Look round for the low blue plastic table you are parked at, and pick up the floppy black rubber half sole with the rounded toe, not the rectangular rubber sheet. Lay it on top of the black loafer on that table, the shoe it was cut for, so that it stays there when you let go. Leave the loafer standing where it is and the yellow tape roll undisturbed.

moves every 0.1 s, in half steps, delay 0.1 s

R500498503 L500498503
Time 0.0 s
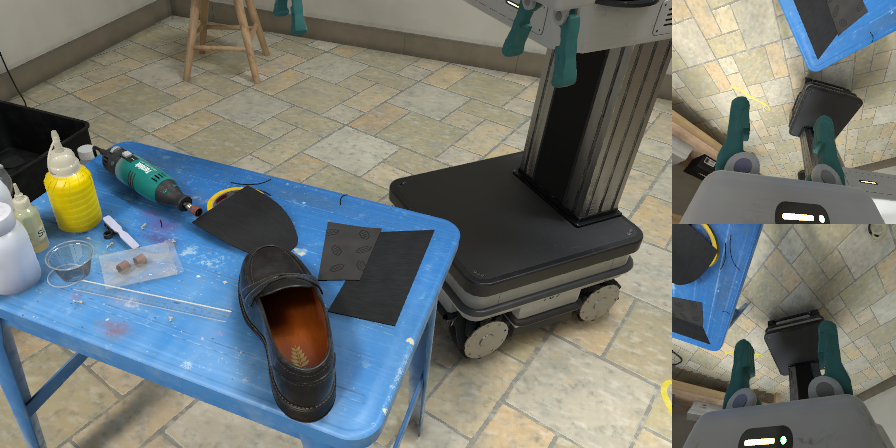C537 R484577487500600500463500593072e534487534 L555559405500600499462501593072e593470464

L492502504500502500500
L476510510499506502500
L457518512499510502500
L446524513500514503500
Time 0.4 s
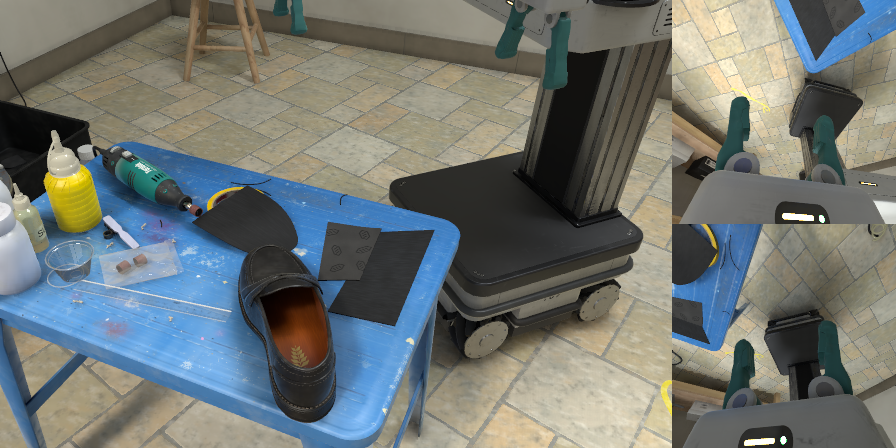C537 R484577487500600500463500593072e534487534 L552560406499600499464501593072e592471463

L438528515500518503500
L432532516499520504500
L426536521499522504500
L422542523499522504500
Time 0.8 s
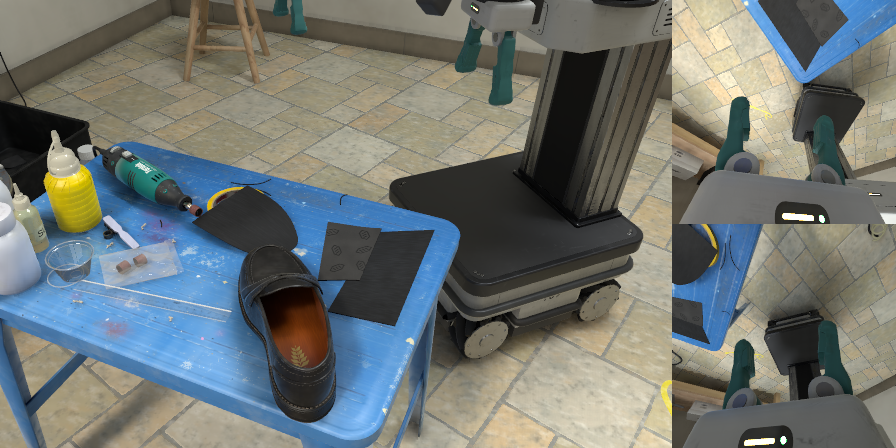C537 R484577487500600500463500593072e534487534 L540566408498600500475500597072e587473459

L417546524499524504500
L413550526501528506500
L411550525500530507500
L412550524500530507500
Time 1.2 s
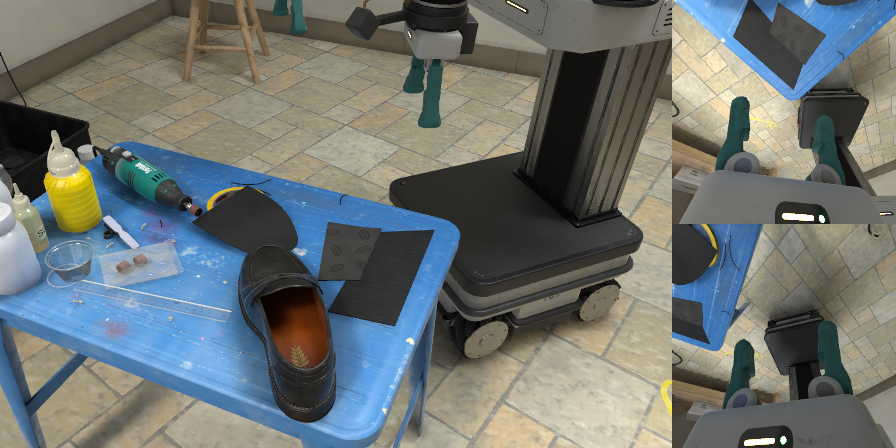C537 R484577487500600500463500593072e534487534 L524576412496600501492499600072e578479454

L416550519500530507500
L421552518500532507500
L425554520500532507500
L425556523500532507500
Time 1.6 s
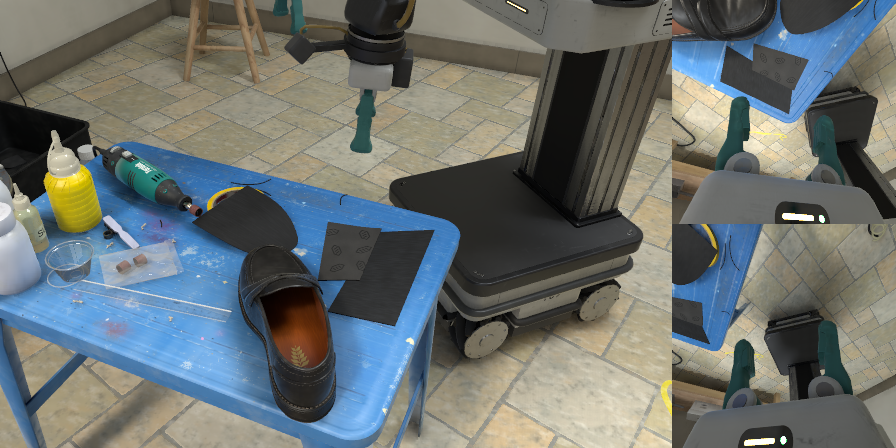C537 R484577487500600500463500593072e534487534 L509586416493600503512498599072e569488449

L427556520500532507500
L436556514498532506500
L444552510497530508500
L450552509499528509500
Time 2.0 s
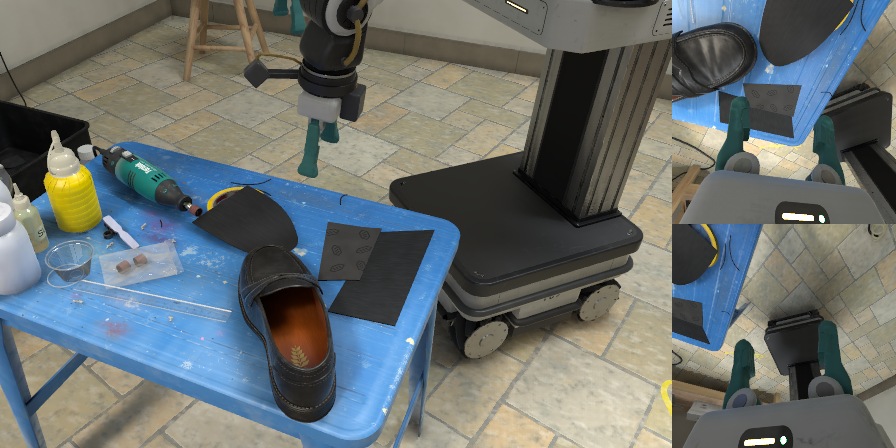C537 R484577487500600500463500593072e534487535 L495597419490599505533499595072e560500446

L453550508500528507500
L460546508501526506500
L464542506499526504500
L468538507498522506500
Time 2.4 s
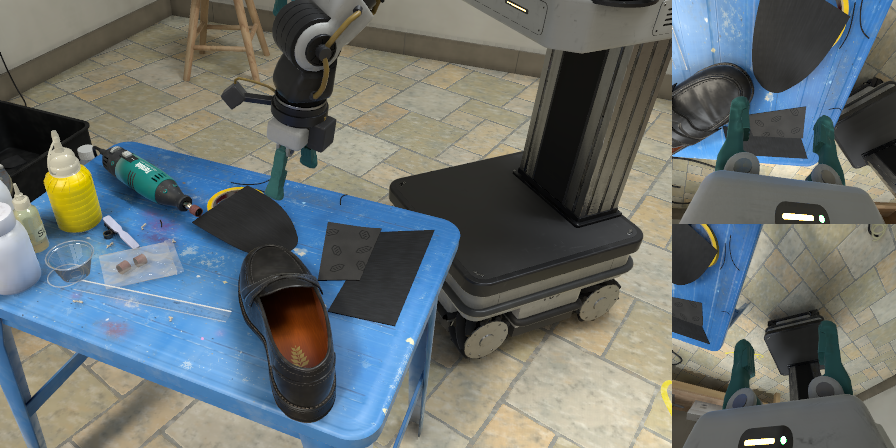C537 R484577487500600500463500593072e534487535 L487607420488599507549500587072e555512444

L472534505498520506500
L479530502499518504500
L483526500499516504500
L487522501500514503500
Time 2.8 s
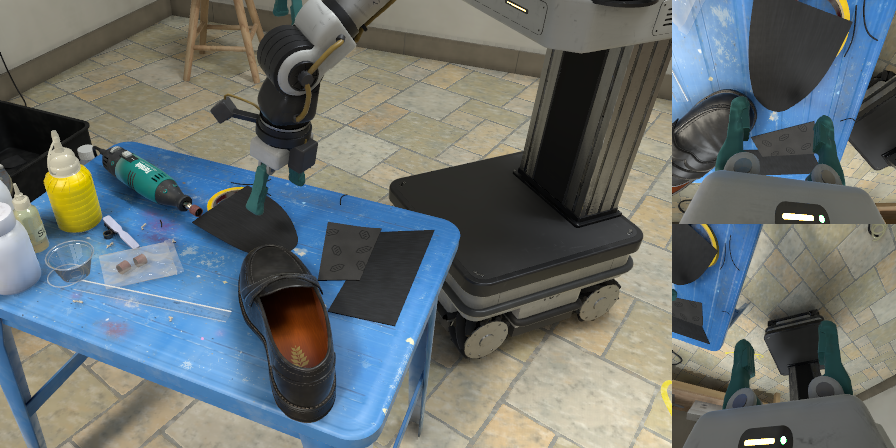C537 R484577487500600500463500593072e534487535 L482613421486599509560501580072e552522443

L492516501
L497508500499504502500
hold
hold
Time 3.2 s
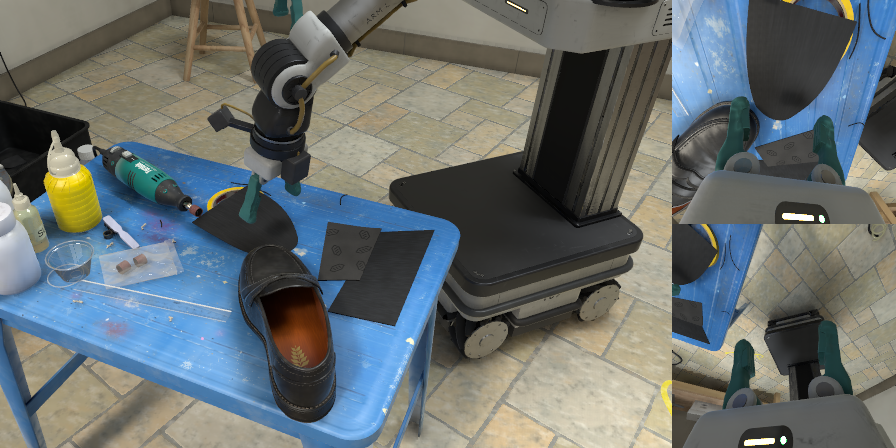C537 R484577487500600500463500593072e534487535 L480616421486598510564502577072e550527444

hold
hold
L502496501
L500494503
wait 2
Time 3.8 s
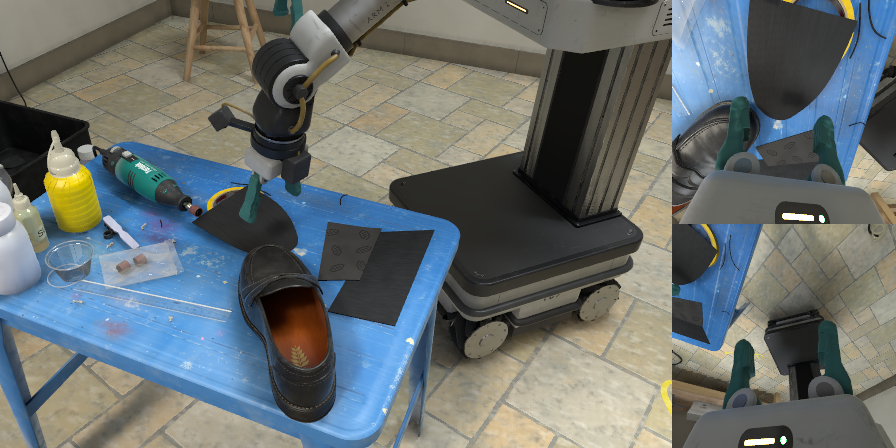C537 R484577487500600500463500593072e534487535 L480616421485598509564502577072e551527443

hold
L503504502
L504510505
L504516505500502500500
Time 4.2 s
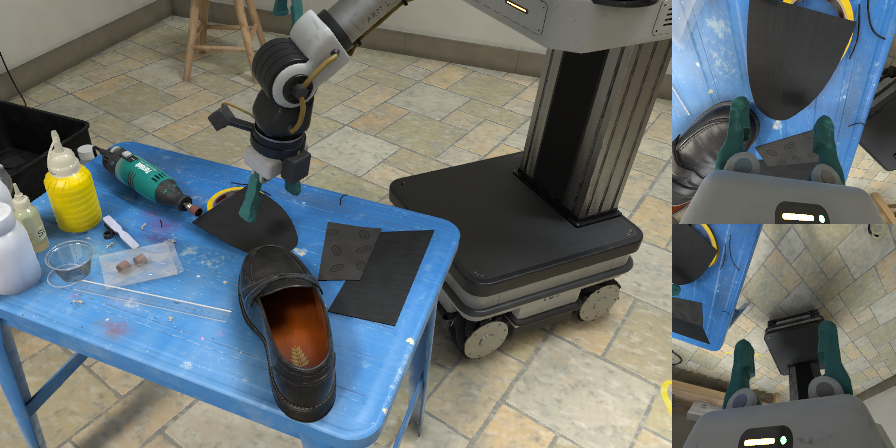C537 R484577487500600500463500593072e534487535 L480617421485598509564502577072e551527444

L504518505
L505522506498502499500
L507526507498502499500
L507528507
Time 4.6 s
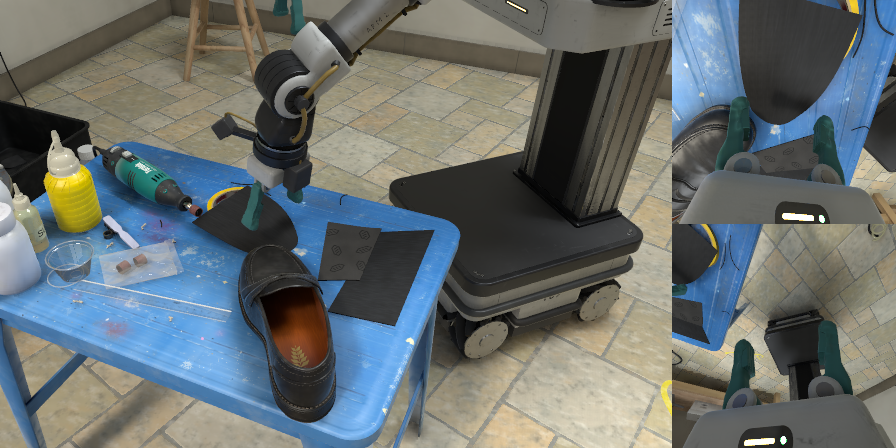C537 R484577487500600500463500593072e534487535 L481621422486599509565502576072e550529444

L505528506500504500500
L501526506
L500524507
L501522506498502499500
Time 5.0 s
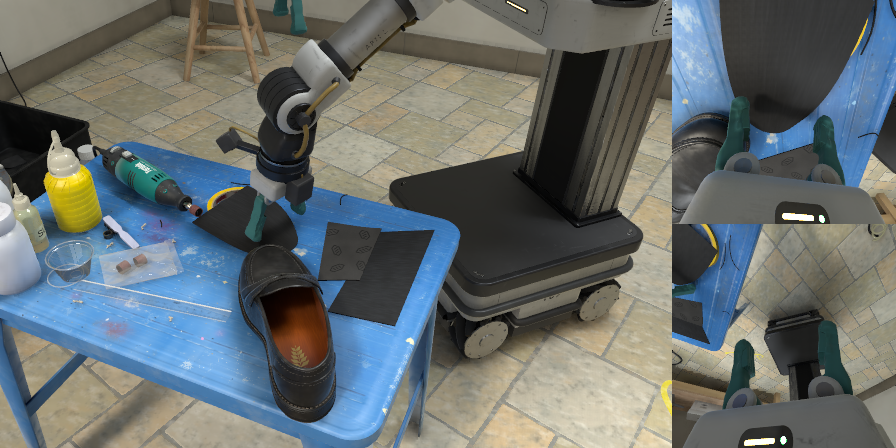C537 R484577487500600500463500593072e534487535 L481626423487599510566502575072e550533444

L502518504
L502516504498504499500
L500510503
L500508503
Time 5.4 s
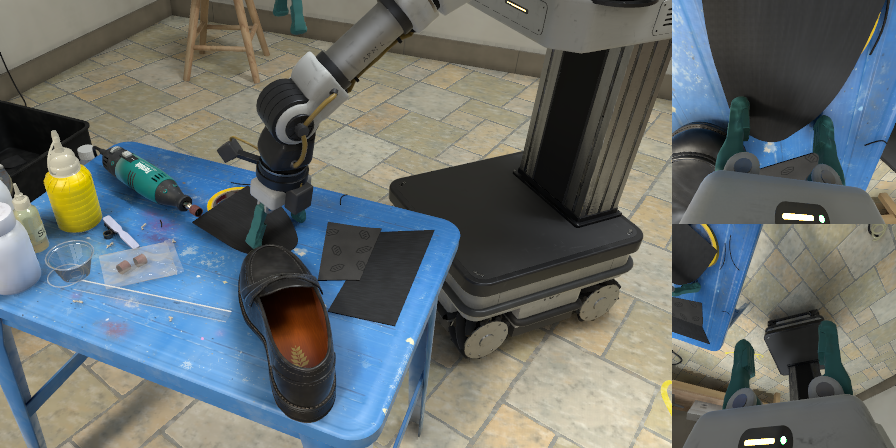C537 R484577487500600500463500593072e534487535 L481630423487599509568502574072e549537445

L500510503
R500500500
hold
hold
hold
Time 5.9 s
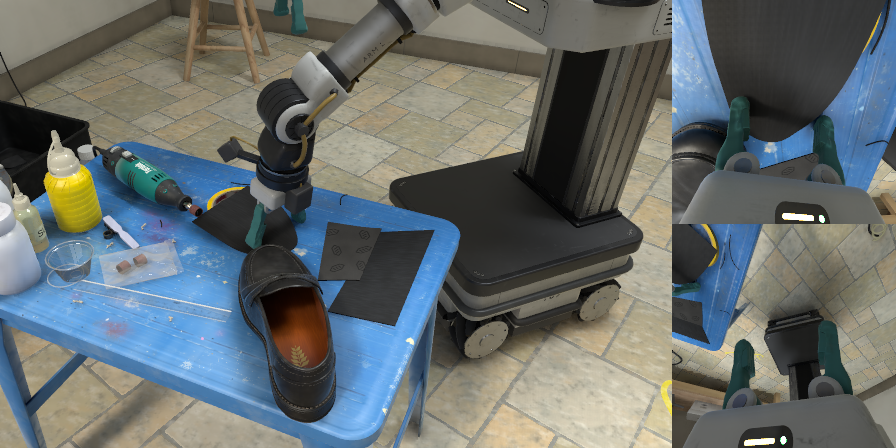C537 R484577487500600500463500593072e534487534 L481630423487599509568502574072e549538445

L500506503502500501490
L500504503
hold
hold
L502506504500500500497
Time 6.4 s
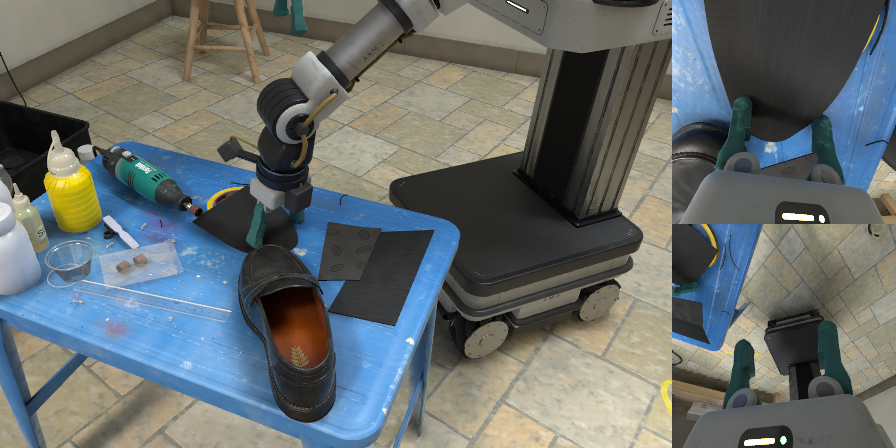C537 R484577487500600500463500593072e534487534 L481630423487599509568502574063e549537445

hold
hold
hold
hold
L503504502501500498490
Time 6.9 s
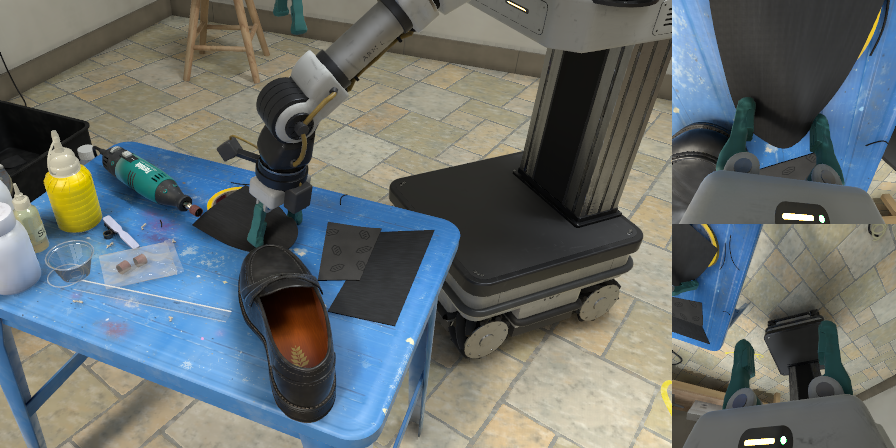C537 R484577487500600500463500593072e534487534 L481630423487599508568503574061e549537445

hold
hold
hold
L502504504501500498490
hold
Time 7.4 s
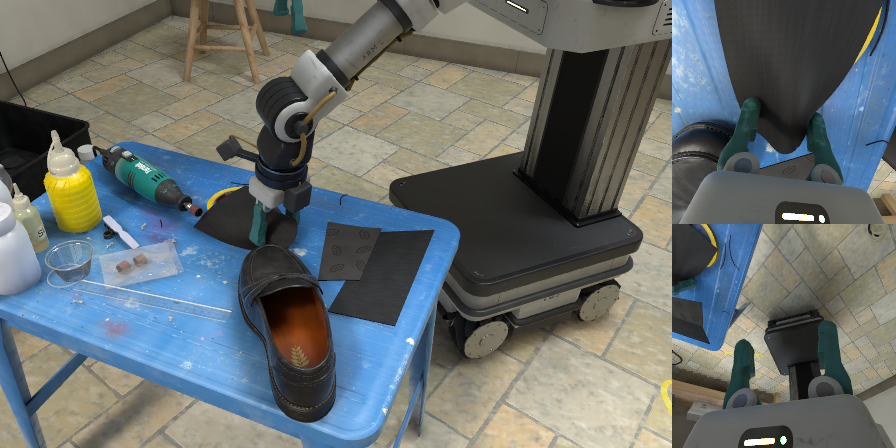C537 R484577487500600500463500593072e534487534 L481629423487599508568503573051e549537445

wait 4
L504504505503500500490
hold
hold
hold
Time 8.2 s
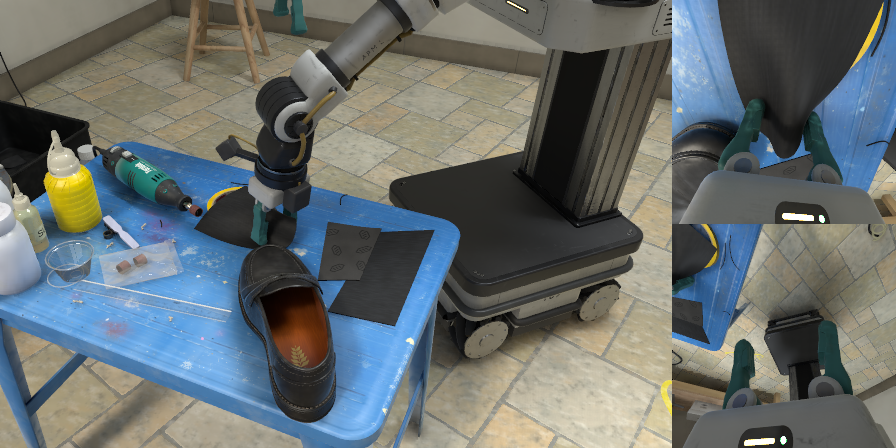C537 R484577487500600500463500593072e534487534 L480629423487599508568503574042e549537445

hold
L504504505501500498496
hold
hold
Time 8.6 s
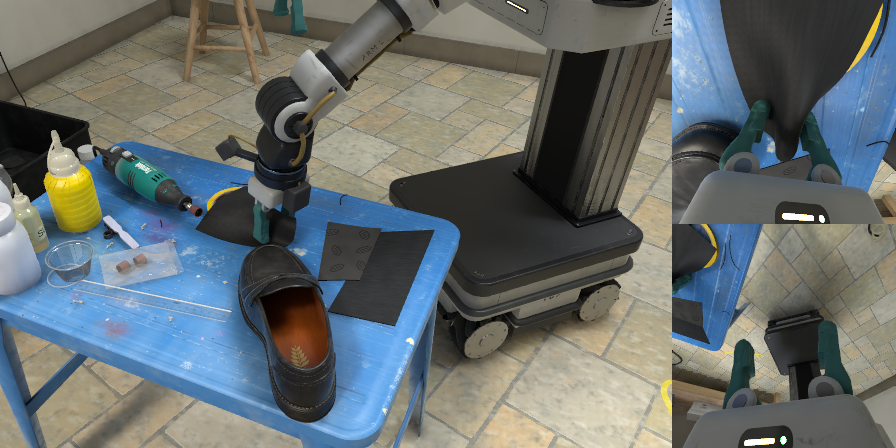C537 R484577487500600500463500593072e534487534 L480629423486599508568503574031e549537445

hold
hold
L505504506501500498490
L507502505
hold
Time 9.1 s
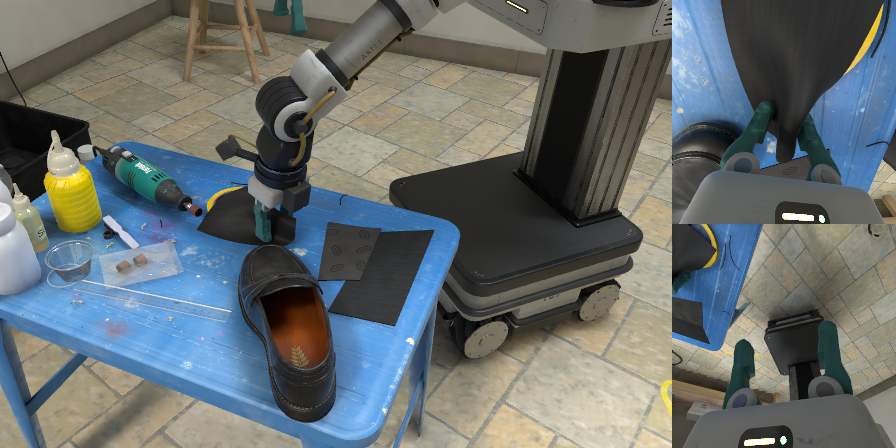C537 R484577487500600500463500593072e534487534 L480629423486599508568504574022e549537445

hold
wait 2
L505502503503500500490
hold
hold
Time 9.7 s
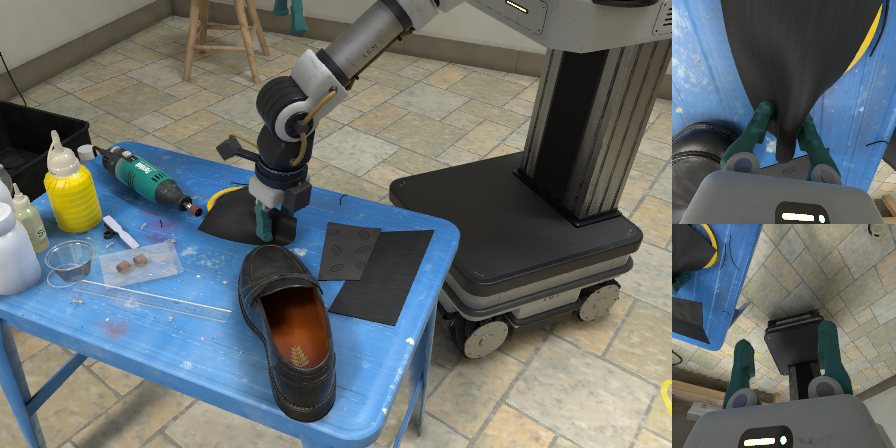C537 R484577487500600500463500593072e534487534 L480629423486599508568503573022e549537445

hold
hold
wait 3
L503502502501500498494
L505502503501500498494
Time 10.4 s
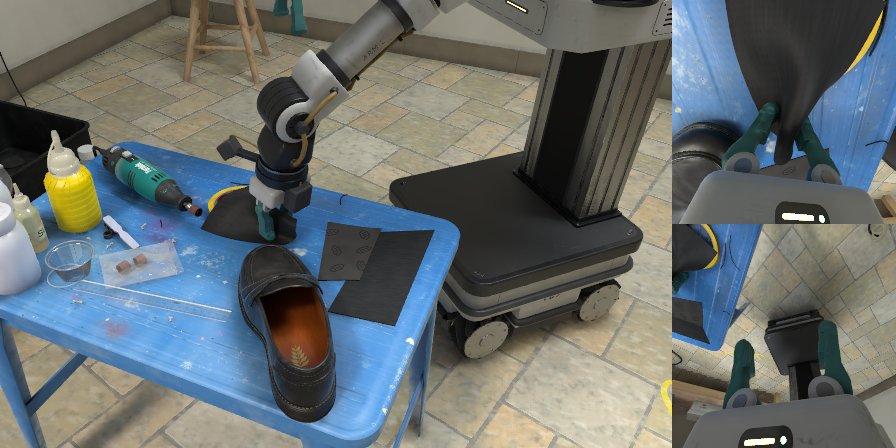C537 R484577487500600500463500593072e534487534 L481629423486599509568503574013e549537445

L505502503501500498494
hold
L503500502
hold
hold
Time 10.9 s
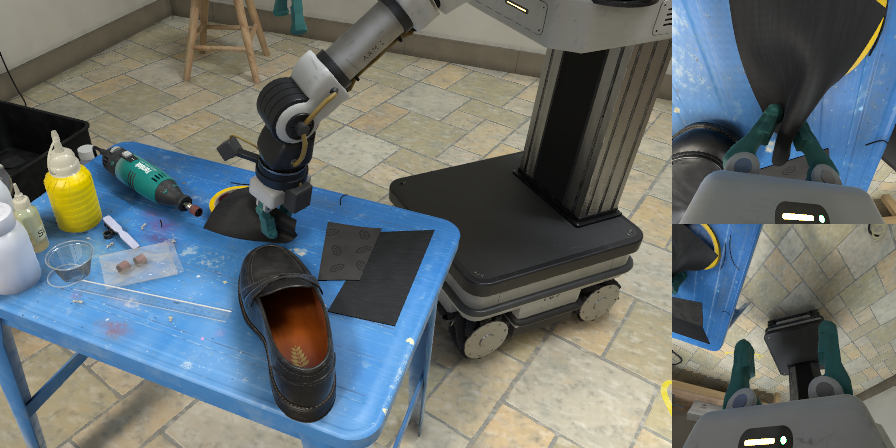C537 R484577487500600500463500593072e534487534 L481629423487599509568502573005e549537445

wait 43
L502500504
hold
hold
hold
L502492501
L502486501502500501500
L502476501505500503495
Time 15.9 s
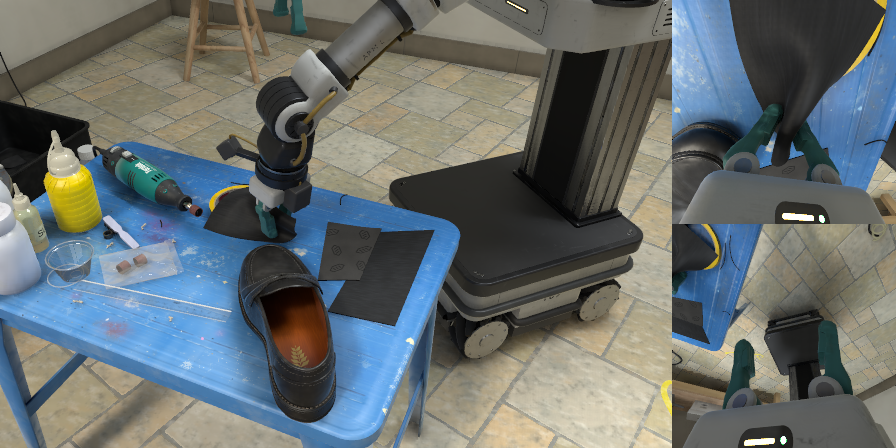C537 R484577487500600500463500593072e534487534 L481629423487599509568502574004e549537445

L502470504507500505500
L500464503507500505500
L499462502505500506500
L500458500507502507500
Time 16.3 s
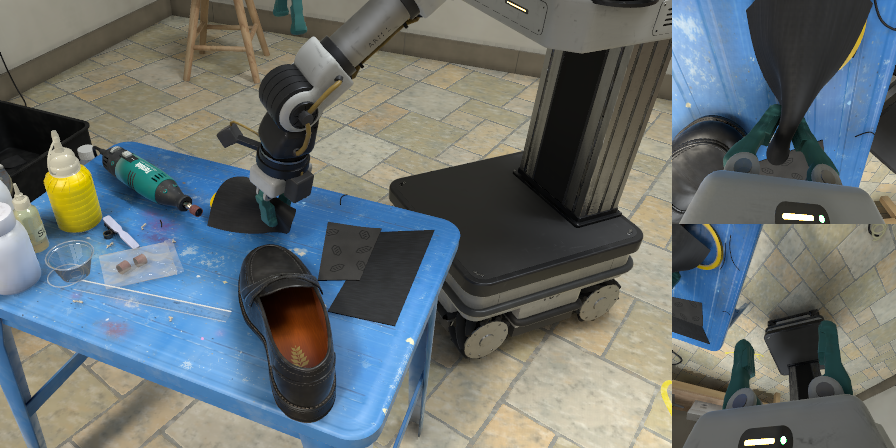C537 R484577487500600500463500593072e534487534 L480623423484598513568502574002e550532443

L502458501510502507500
L500454500510500507500
L499454502509500509500
L502456501509500509500
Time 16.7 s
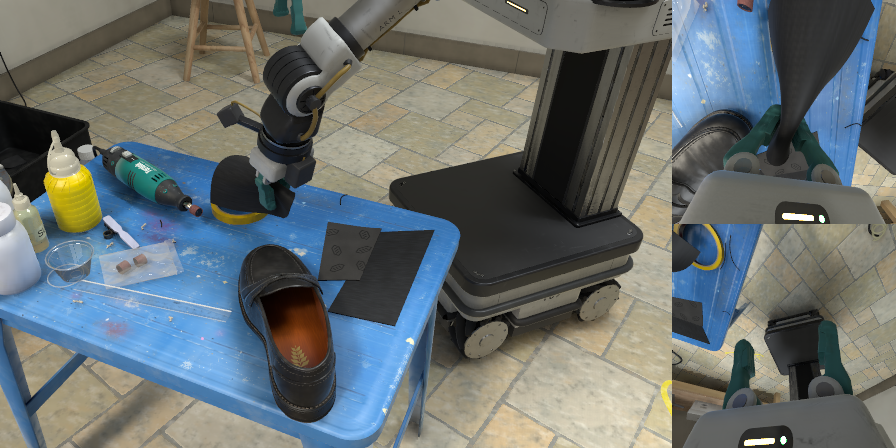C537 R484577487500600500463500593072e534487534 L480616423479596518568501573001e553526440

L504458501509500509500
L504460501510500507500
L504464501508500506500
L503468500508500506500
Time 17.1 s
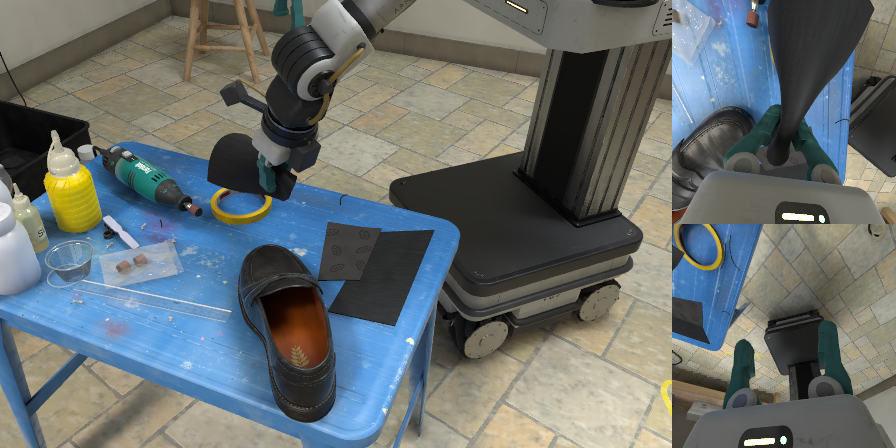C537 R484577487500600500463500593072e534487534 L481608423474594523568501573001e557521437

L504472498505500506500
L504476501505500506500
L503482502
L503490502
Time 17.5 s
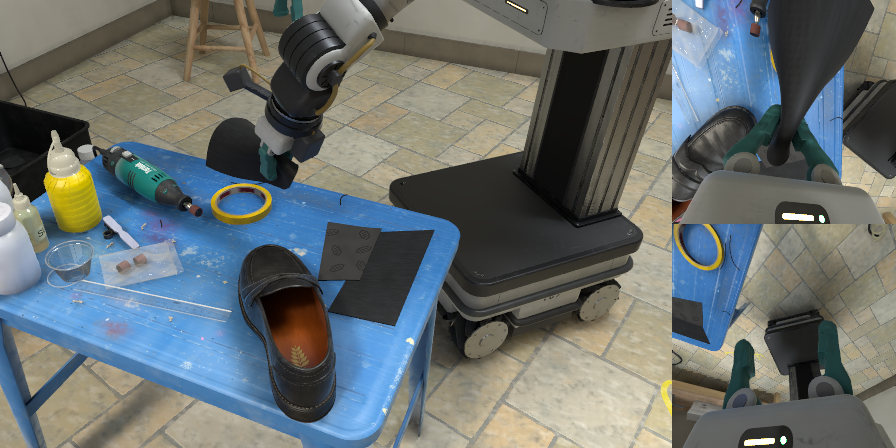C537 R484577487500600500463500593072e534487534 L481604423470592526568501574001e560518436

L502494501
hold
hold
hold
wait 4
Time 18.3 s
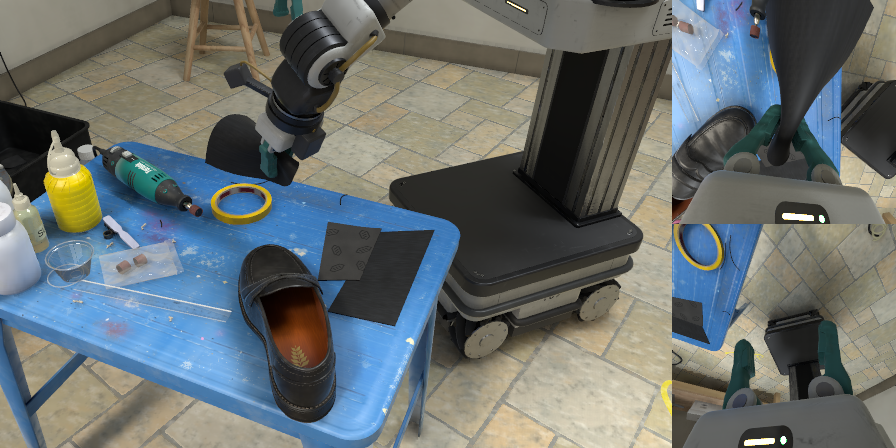C537 R484577487500600500463500593072e534487534 L481603423470592527568501573001e560517435

hold
hold
hold
hold
hold
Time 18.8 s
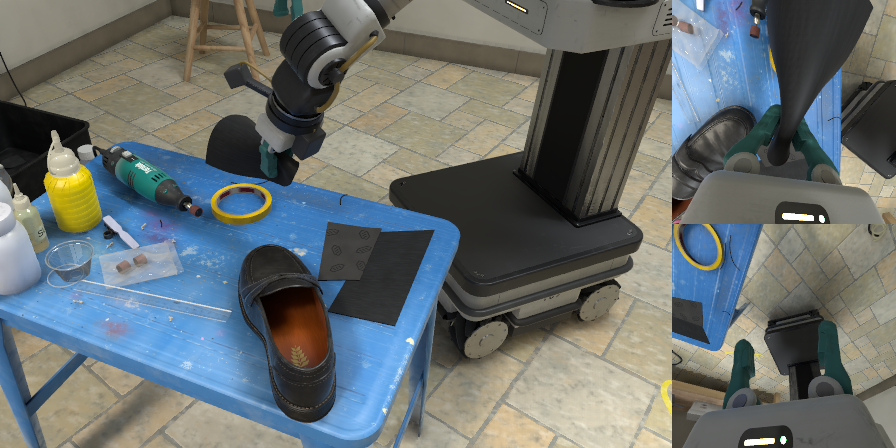C537 R484577487500600500463500593072e534487534 L481603423470592527568501574001e560517435

hold
hold
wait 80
L503492495499502502500
L506488485498502503500
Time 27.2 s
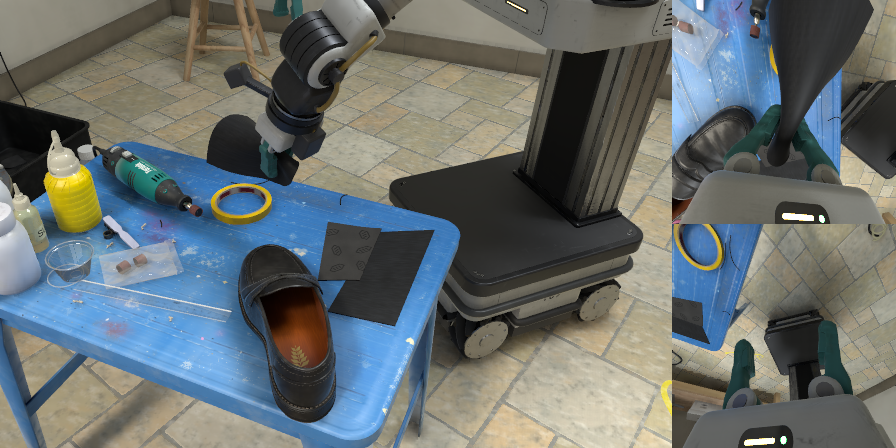C537 R484577487500600500463500593072e534487534 L481603423470592527568500574001e560517435

L509484477495502504500
L510482473492502504500
L511480466490502503500
L513478458489502505500
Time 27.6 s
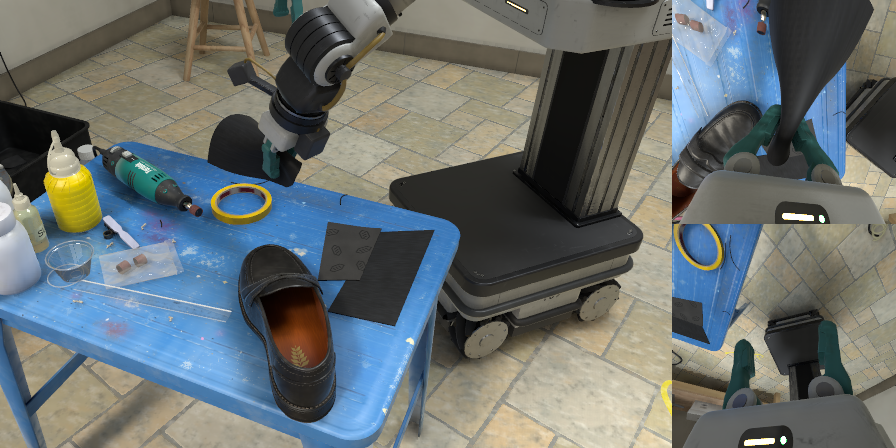C537 R484577487500600500463500593072e534487534 L483601419469592525569504573001e562515434

L515476452489504505500
L517476448488504506500
L517476441488504506500
L519476435487504508500
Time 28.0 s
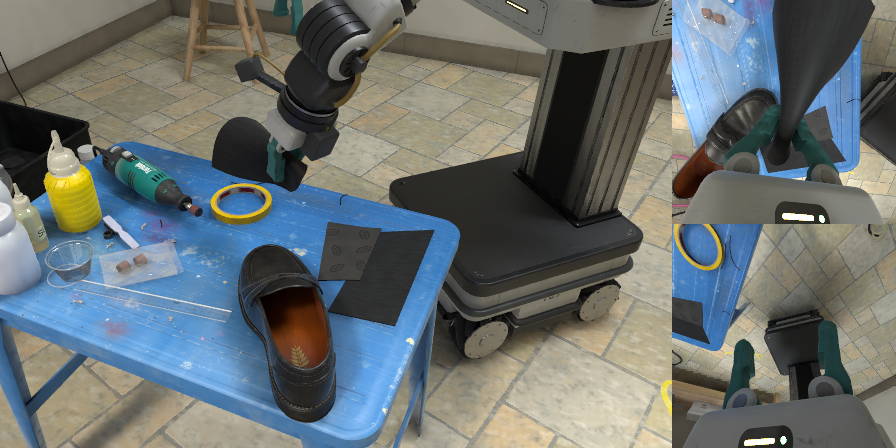C537 R484577487500600500463500593072e534487534 L485597410467592519570511571001e565513433

L520478431485504507500
L522480427485504507500
L523482426485504507500
L522486425484506508500
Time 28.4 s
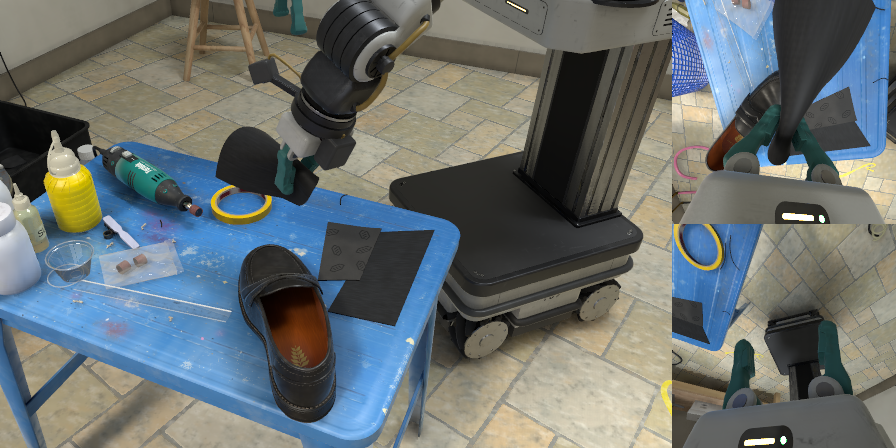C537 R484577487500600500463500593072e534487534 L489593397463592512571520567001e568513430

L522490425484504508500
L519494428484504508500
L519498432484504508500
L514502439484504508500
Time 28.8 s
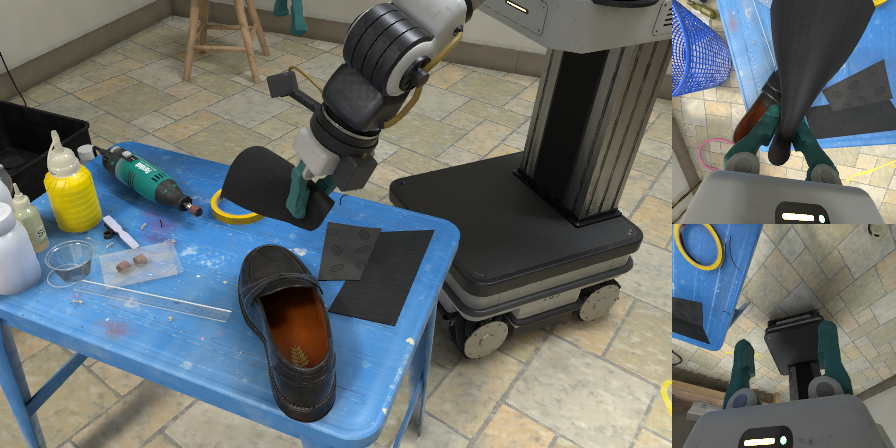C537 R484577487500600500463500593072e534487534 L493592382459591505572529563001e571517427

L513506443485504507500
L510510451485504507500
L510514458485504507500
L513516465485504507500
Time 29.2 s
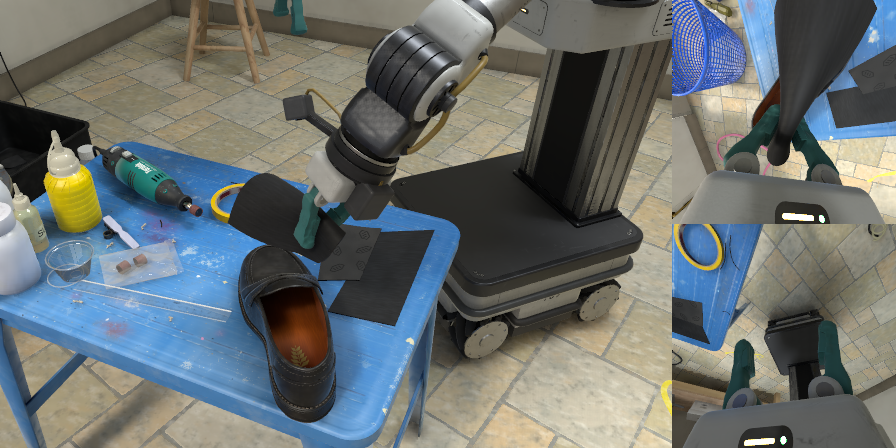C537 R484577487500600500463500593072e534487534 L495593371455589498572538557001e572523425

L512516472488504506500
L511516478488502506500
L506516485489502505500
L506516487491502506500
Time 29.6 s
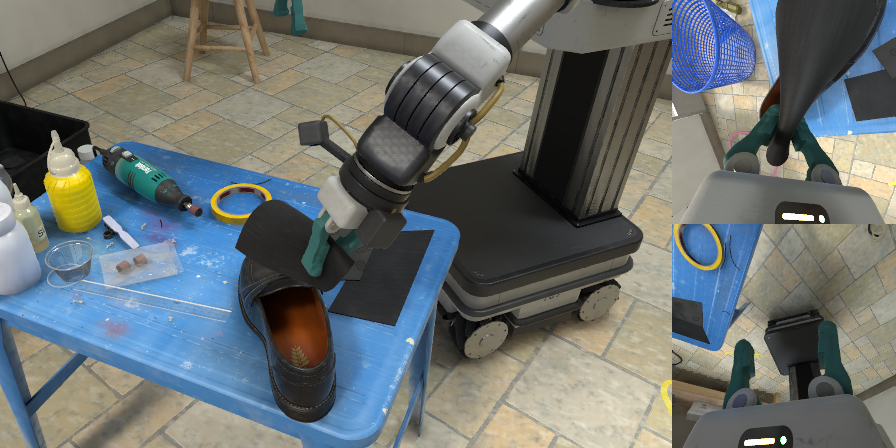C537 R484577487500600500463500593072e534487534 L497597365451587492572545552001e574527423

L506514492492502504500
L506512495
L504508498496500502500
hold
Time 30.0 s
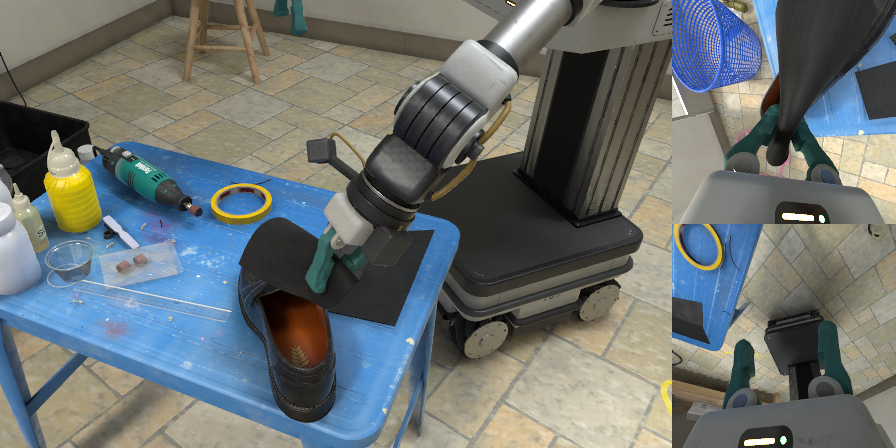C537 R484577487500600500463500593072e534487535 L498600363449585489572550549001e575528423

hold
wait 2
L500496503
hold
L501496506
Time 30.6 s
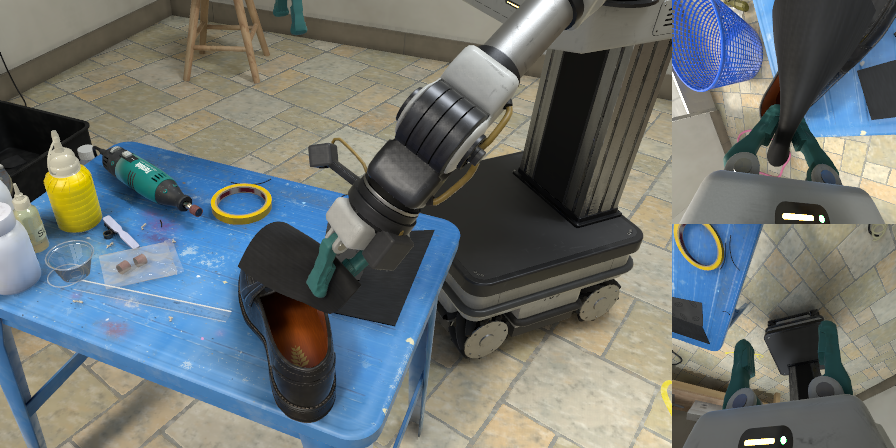C537 R484577487500600500463500593072e534487535 L498601362448585488571550549001e575528422

hold
hold
L502496501
hold
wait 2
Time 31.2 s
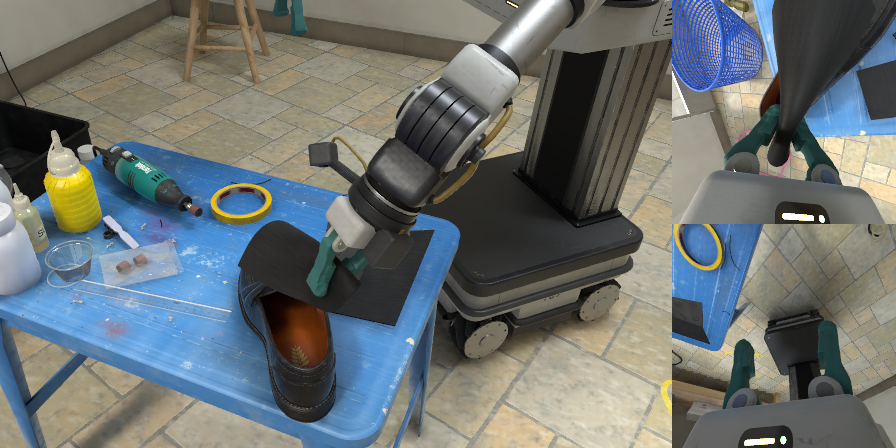C537 R484577487500600500463500593072e534487535 L498601363448585488571550549001e575528422

hold
L502502501
L503508502
L504514501
L504514501
L504516501
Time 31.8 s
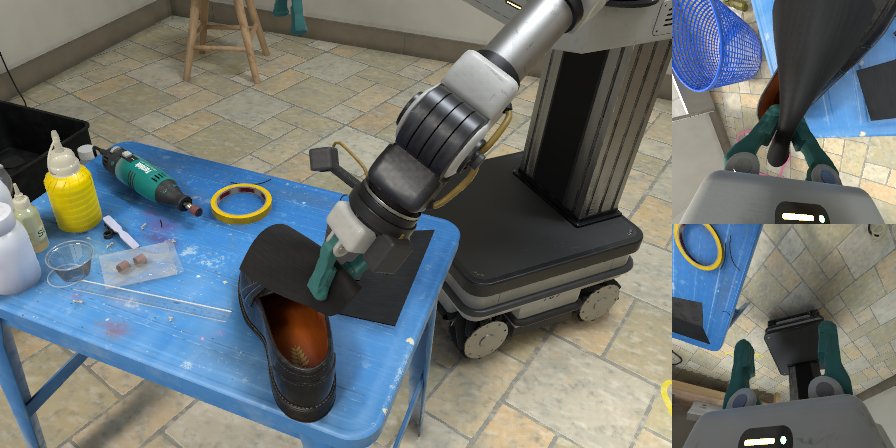C537 R484577487500600500463500593072e534487535 L499602362448585488571550549001e575529422

L504518501
L504518501
L503512502
L503506502
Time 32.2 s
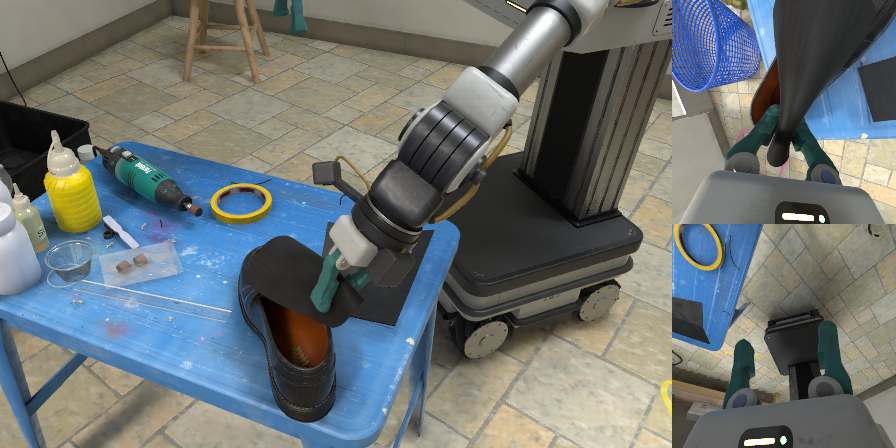C537 R484577487500600500463500593072e534487535 L499606362448585488571550549001e575532422

hold
L502498501
hold
hold
L500496503500500500514
